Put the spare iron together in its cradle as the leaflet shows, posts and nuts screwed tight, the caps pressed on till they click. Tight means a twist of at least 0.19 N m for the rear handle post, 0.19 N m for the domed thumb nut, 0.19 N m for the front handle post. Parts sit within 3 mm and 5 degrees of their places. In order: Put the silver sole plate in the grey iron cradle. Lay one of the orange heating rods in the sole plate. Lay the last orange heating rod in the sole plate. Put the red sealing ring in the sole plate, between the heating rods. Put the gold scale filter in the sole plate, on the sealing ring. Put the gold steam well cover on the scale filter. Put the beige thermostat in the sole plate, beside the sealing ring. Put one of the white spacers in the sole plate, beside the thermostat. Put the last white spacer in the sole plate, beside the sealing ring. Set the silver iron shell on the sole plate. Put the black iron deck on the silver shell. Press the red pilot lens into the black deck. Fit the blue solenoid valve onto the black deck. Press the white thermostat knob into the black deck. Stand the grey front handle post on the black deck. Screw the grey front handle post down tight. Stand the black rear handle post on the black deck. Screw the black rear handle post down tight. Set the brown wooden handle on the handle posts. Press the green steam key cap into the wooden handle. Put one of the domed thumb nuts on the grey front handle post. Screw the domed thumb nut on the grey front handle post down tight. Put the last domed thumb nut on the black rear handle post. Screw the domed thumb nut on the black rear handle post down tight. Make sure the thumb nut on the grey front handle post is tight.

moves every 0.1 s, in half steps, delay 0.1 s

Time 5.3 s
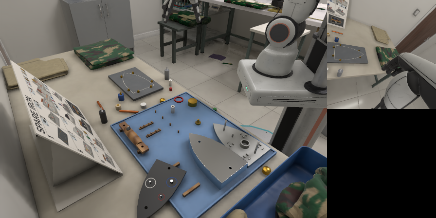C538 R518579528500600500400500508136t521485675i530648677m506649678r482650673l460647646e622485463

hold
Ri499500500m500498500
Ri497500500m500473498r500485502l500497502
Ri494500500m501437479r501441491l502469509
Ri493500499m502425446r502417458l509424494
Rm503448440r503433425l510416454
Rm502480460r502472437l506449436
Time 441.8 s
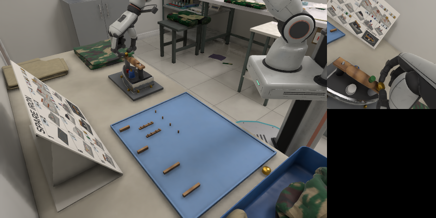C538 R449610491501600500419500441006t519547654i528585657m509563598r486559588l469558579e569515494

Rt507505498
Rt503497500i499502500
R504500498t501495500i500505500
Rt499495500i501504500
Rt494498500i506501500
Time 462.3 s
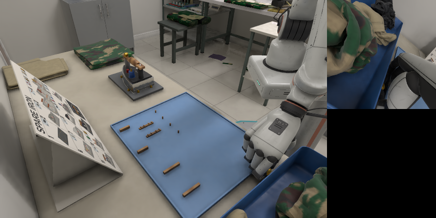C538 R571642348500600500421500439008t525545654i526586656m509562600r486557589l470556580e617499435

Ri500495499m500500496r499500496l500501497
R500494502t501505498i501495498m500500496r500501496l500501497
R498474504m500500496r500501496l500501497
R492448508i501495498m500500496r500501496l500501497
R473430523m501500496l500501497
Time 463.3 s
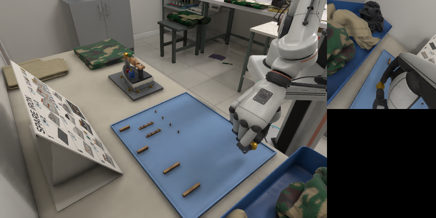C538 R555622361500600500421500439008t525545654i525585657m509564589r486560580l469559572e618490454

R419474567
R417474565
R421476565
R425478565
R429478565
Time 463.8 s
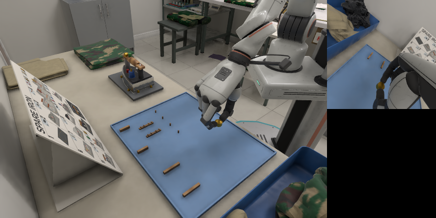C538 R533616378501600499420500440008t524545655i525585657m509564589r486561579l469560572e614489462

R431478565
R431478569
R429476575502502502500
R429476579
R430478581
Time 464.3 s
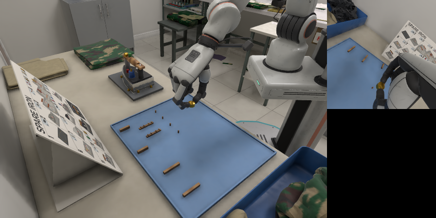C538 R513610397501600499420500440008t524545655i525585657m509564589r486561579l469560572e610489466

R432478583
R434476585
R438476585
R440476588
R444476590
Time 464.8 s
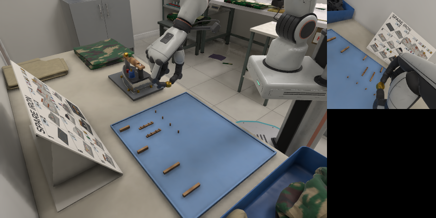C538 R495604420500600500420500440008t524545655i525585657m509564589r486561579l469560572e604491471

R448476588500502500500
R448476590
R448478592
R450480590
R450484592
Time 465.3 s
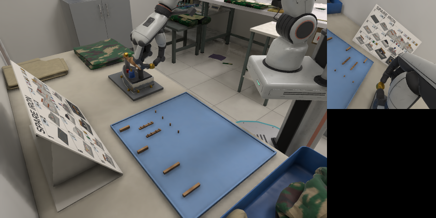C538 R479598444501600499420500441008t524545655i525585657m509564589r486561579l469560572e596493477

R450498590502502500500
R454518584
R467534561
R483540533
R495532512
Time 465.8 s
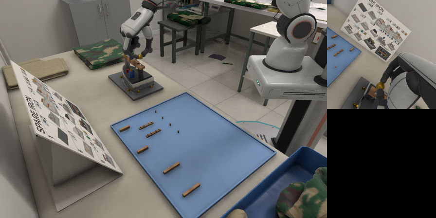C538 R468603465502600499419501441008t524545655i525585657m509564589r486561579l469560572e585499483

R502514502
hold
hold
R502498500
hold
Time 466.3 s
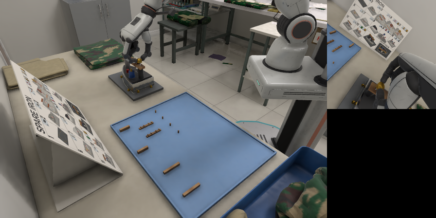C538 R467606465501600500419501441008t524545655i525585657m509564589r486561579l469560572e585500483

hold
R504498500
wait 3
R502500500
R502504500
R502506502
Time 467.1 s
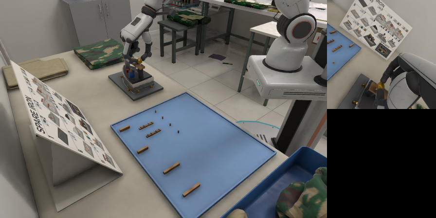C538 R467607465501600500419501441008t524545655i525585657m509564589r486561579l469560572e585500483

R502504502
R502502502
R502502500
R502502500
R502502500
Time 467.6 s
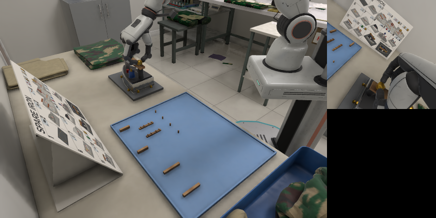C538 R467608465501600500419501441008t524545655i525585657m509564589r486561579l469560572e584500483

R502502502
R502502502
R502502502
R502502500
R502502500
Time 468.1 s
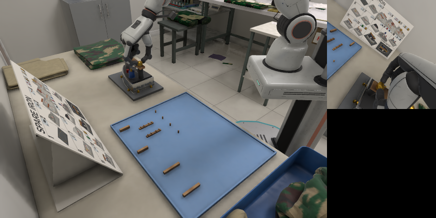C538 R467609465501600500419501441008t524545655i525585657m509564589r486561579l469560572e584500483

R502506500
R502498500
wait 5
R502498502m500500501r500500501l500500501
Rt500498500i500502500m500500503r500499502l500499502
Rt499495500i500505500m500499504r500499503l501499503
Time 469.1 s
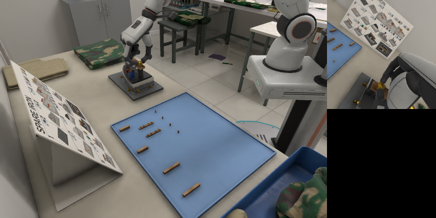C538 R468609465501600500419501441009t524545655i525585657m509564590r486561580l468560572e584500483

Rt496496500i504504500m500499504r500499503
Rt490500500i509500500m500500503r500500503l501500502
Rt487504500i513496500m500500502l500500502
Rt488506500i511494500m500500502r500500502
Rt495506500i505494500m500500502r500499502l500499502
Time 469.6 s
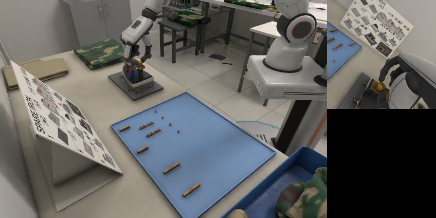C538 R468609465501600500419501441010t512544655i538587657m509564595r486560585l469559576e584500483

Rt501507499i498493498
Rt506508498i495492497m500500501l501500501
Rt506506499i495493498m500500501r500500501
Rt505504499i496495498
Rt506503499i496495497m500500501l500500501
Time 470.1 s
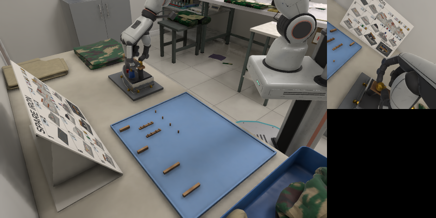C538 R467609465501600500419501441000t511551654i538581657m509564597r486559587l469558578e584500483

Rt507502499i495496497r500500501
Rt508502498i494496497
Rt509503498i494496497
Rt509504498i495495497
Rt508504498i495495497m500500501
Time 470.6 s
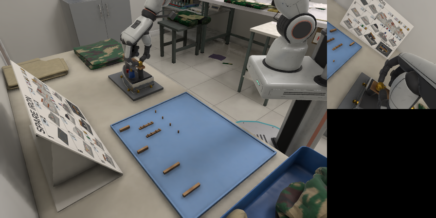C538 R467609466501600500419501441006t518547655i531584657m509564598r486559588l469558579e584500483

Rt507505498
Rt503499500i497500500
Rt502496500i499503500
Rt501495499i500504499
Rt498496499i502503499
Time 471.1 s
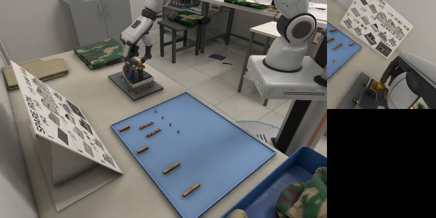C538 R467609466501600500419501441011t524543655i525587657m509564599r486559588l469558579e584500483

Rt492499500i507501500
Rt488503500i512497500
Rt487506500i512494500
Rt492506500i507494500
Rt499507500i501494499
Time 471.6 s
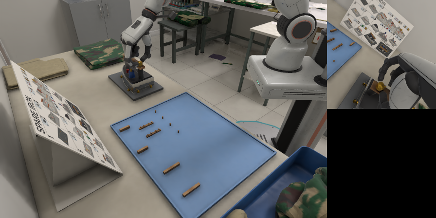C538 R468609465501600500419501441008t510545654i539585657m509564599r486559588l469558579e584500483

Rt504508499i496493498
Rt506508498i495492497
Rt506504499i496494498
Ri496495498
Rt506502499i495496498
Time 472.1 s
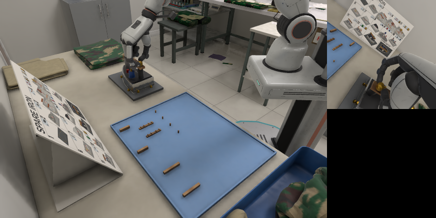C538 R467609465501600500419501441000t512551654i538581657m509564599r486559588l469558579e584500483

Rt507502498i494496497
Rt508503498i494496497
Rt509503498i495496497
Rt509504498i496495497
Rt508505498i496494497
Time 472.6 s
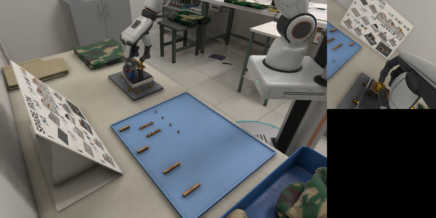C538 R467609466501600500419501441006t519547655i530585657m509564599r486559588l469558579e584500483

Ri497494497
Rt502498500i498502500
Rt501495500i500505500
Rt500495500i501504500
Rt495497500i505502500
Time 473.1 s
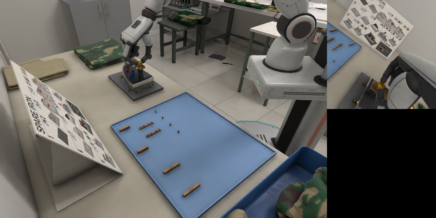C538 R468609466501600500419501441012t524543655i525588657m509564599r486559588l469558579e584500483

Rt489501500i510498500
Rt487505500i513495500
Rt490506499i509494499
Rt496507499i503494499
Rt502508499i497493498
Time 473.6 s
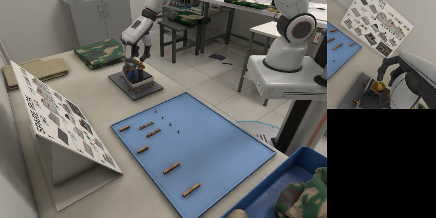C538 R468609465501600500419501441006t509546654i540584656m509564599r486559588l469558579e584500483

Rt505508499i495492498
Rt506505499
Rt506503499
Rt506503499i496495497
Rt507502499i495496497
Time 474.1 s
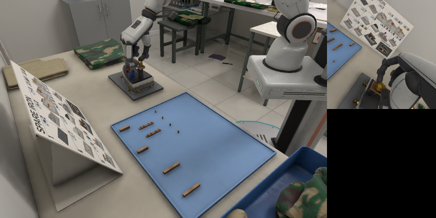C538 R467609465501600500419501441000t512551654i538581657m509564599r486559588l469558579e584500483

Rt508502498i494496497
Rt509503498i494496497
Rt509504498i494495497
Rt508504498i495495497
Rt507505498i497494497
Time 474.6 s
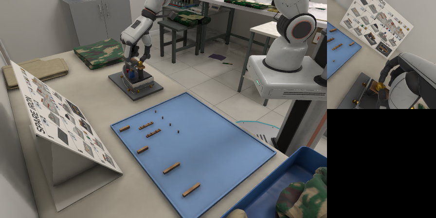C538 R467609466501600500419501441006t520547655i529585657m509564599r486559588l469558579e584500483

Rt503498500i498500500
Rt502496500i499503500
Rt501495500i500505500
Rt497497500i503503499
R502498500t491500500i508500500
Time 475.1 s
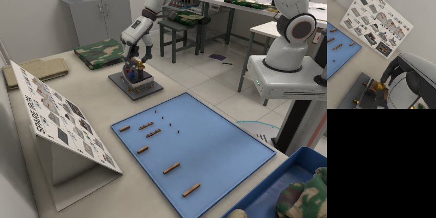C538 R468609465501600500419501441013t524542655i526589657m509564599r486559588l469558579e584500483

Rt487503500i512496500
Rt488506500i512494500
Rt494506499i506494499
Rt500507499i499494498
Rt505508499i495492498
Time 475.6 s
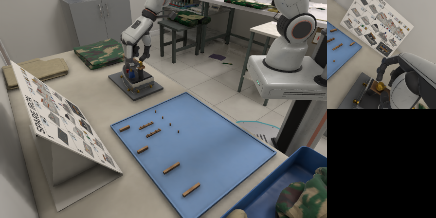C538 R468609465501600500419501441004t509547654i540583656m509564599r486559588l469558579e584500483

Rt505508499i495492498
Rt505504499i496494498
Rt506503498i496495497
Rt507502498i495496497
Rt508503498i495496497
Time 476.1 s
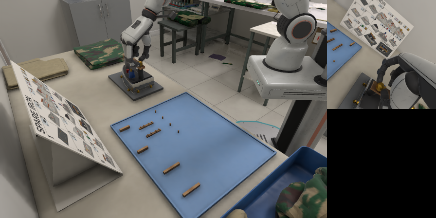C538 R468609465501600500419501441001t513550655i537581657m509564599r486559588l469558579e584500483

Rt508503498i494496497
Rt509504498i494496497
Rt509504498i495495497
Ri496494497
Rt506505497i498494497
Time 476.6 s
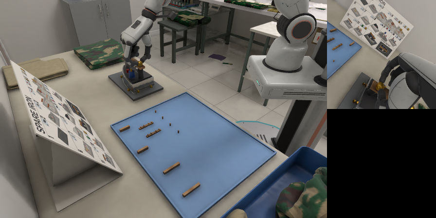C538 R467609466501600500419501441007t522546655i527585657m509564599r486559588l469558579e584500483

Rt502497500i499502500
Rt501495500i500505500
Rt499495500i502504500
Rt493498500i506501500
Rt488502500i511498500
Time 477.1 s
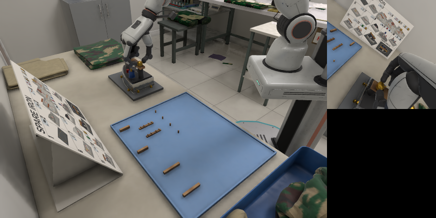C538 R468609465501600500419501441014t523541655i527589657m509564599r486559588l469558579e584500483

Rt486505500i512495500
Rt491506500i508494499
Rt498507500i502494499
Rt504508499i497493498
Rt506508498i495492498
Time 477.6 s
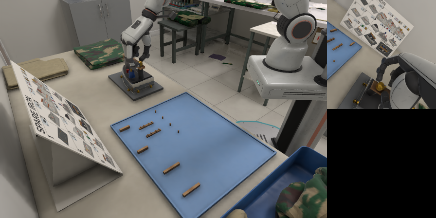C538 R468609465501600500419501441003t509549655i540582656m509564599r486559588l469558579e584500483

Rt506505499
Rt505503499i496495498
R502500502t506503498i495496497
Rt507503498i494496497
Rt508503498i494496497
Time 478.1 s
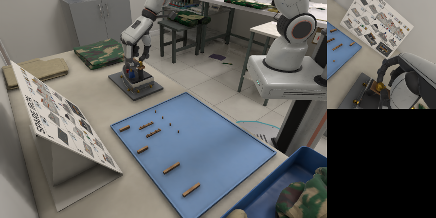C538 R467609465501600500419501441002t513549655i535582657m509564599r486559588l469558579e584500483

Rt509503498i495496497
Rt509504498i495495497
Rt508505498i496495497
hold
Rt502498500i498501500
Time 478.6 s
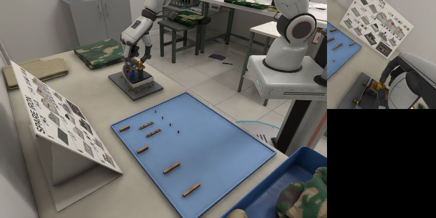C538 R467609466501600500419501441007t522546655i526585657m509564599r486559588l469558579e584500483

Rt501495500i499504500
Ri500504500
Rt496497500i504502500
Rt490501500i509499500
Rt487504500i513496500
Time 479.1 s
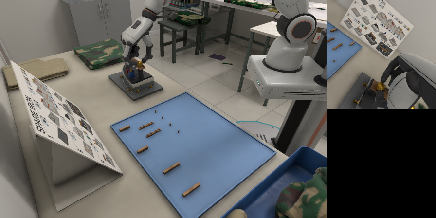C538 R468609465501600500419501441014t521541655i528589657m509564599r486559588l469558579e584500483

Rt489506500i511495500
Rt495506499i505494499
Rt501507499i498493498
Rt505508499i495492498
Rt506506499i495493498
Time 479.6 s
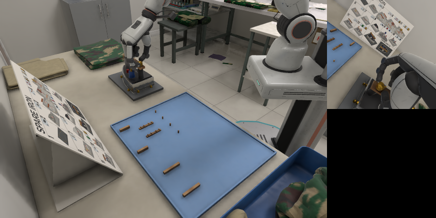C538 R468609465501600500419501441001t510550654i539581656m509564599r486559588l469558579e584500483

Rt505504499i496495498
Rt506503499i496495497
Rt507503499i495496497
Rt508503498i495496497
Rt509503498i494496497
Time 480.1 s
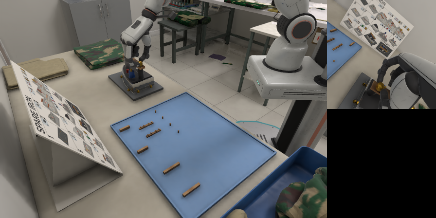C538 R467609465501600500419501441003t514549655i535583657m509564599r486559588l469558579e584500483

Rt509503498i494495497
Rt508504498i495495497
Rt507505498i497494497
Rt503499500i498500500
Rt502496500i499503500
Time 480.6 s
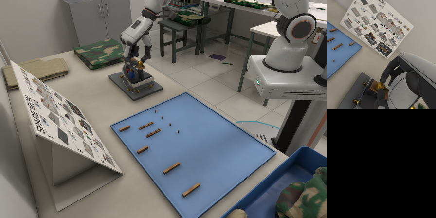C538 R467609466501600500419501441007t523546655i526585657m509564599r486559588l469558579e584500483

Rt501495500i500505500
Rt498496499i502503499
Rt492499500i507500500
Rt487503500i511497500
Rt487506500i512495500
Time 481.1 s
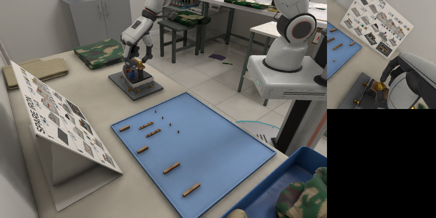C538 R468609465501600500419501441014t518541655i531589657m509564599r486559588l469558579e584500483

Rt492506500i507494499
Rt500507500i501493499
Rt505508499i496492498
Rt506508498i495492498
Rt505505499i495494498
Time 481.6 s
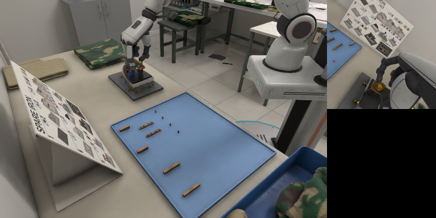C538 R468609465501600500419501441000t511550655i539581657m509564599r486559588l469558579e584500483

Rt505504499i496495497
Rt506503499i495496497
R502500502t508503498i495496497
Rt508503498i494496497
Rt509503498i494495497
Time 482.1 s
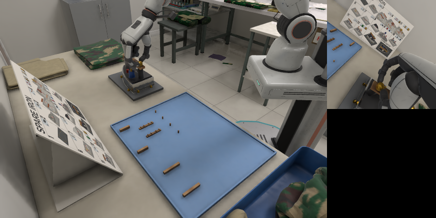C538 R467609465501600500419501441004t515548655i534583657m509564599r486559588l469558579e584500483

Rt509504498i495495497
Rt508505497i496494497
Rt506506497i498494497
Rt502498500i499502500
Rt501495500i500505500
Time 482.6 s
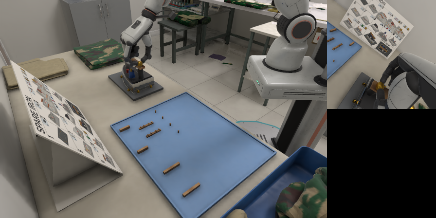C538 R467609466501600500419501441007t524545655i525585657m509564599r486559588l469558579e584500483

Rt499495500i501505500
Rt495497500i505502500
Rt489501500i510498500
Rt486505500i512495500
Rt490507499i509494499
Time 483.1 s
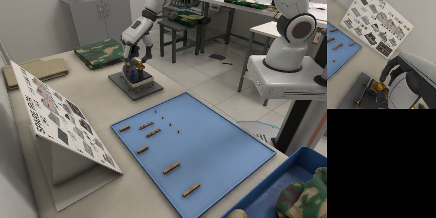C538 R468609465501600500419501441013t516542655i534588657m509564599r486559588l469558579e584500483

Rt496507499i503494499
Rt503508499i498493498
Rt506508499i496492498
Rt506506499i495494498
Rt505503499
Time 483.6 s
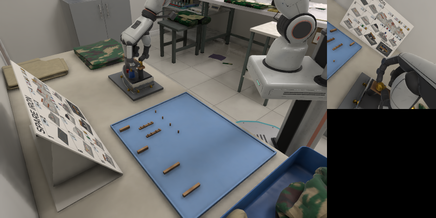C538 R467609465501600500419501441000t511551654i539581657m509564599r486559588l469558579e584500483

Rt506503499
Rt507502499i495496497
Rt508502498i494496497
Rt509503498i494496497
Rt509504498i495495497
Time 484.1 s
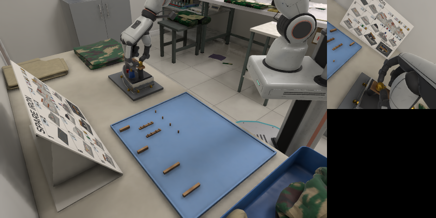C538 R467609465501600500419501441005t516548654i532584657m509564599r486559588l469558579e584500483

Rt508505498i495495497
Rt507505498
Rt503498500i498500500
Rt501496500i499503500
Rt501495500i500505500
